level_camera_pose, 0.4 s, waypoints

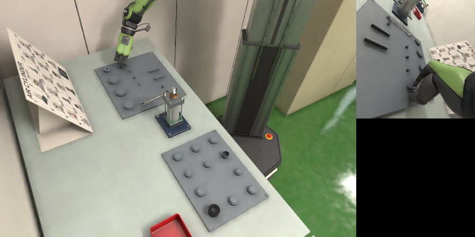R -234 865 1049, -31 95 3, -8 0 -100, 12, tips 15 28 124, 15 66 126, 6 43 75, -10 40 66. Base. Camera 881, 2 77 64, 100 -3 0
R442716512469595503492500400012t500500500i500500500m500500500r500500500 B500500500

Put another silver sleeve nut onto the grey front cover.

R442716512469595503492500400000t500507500i501489500
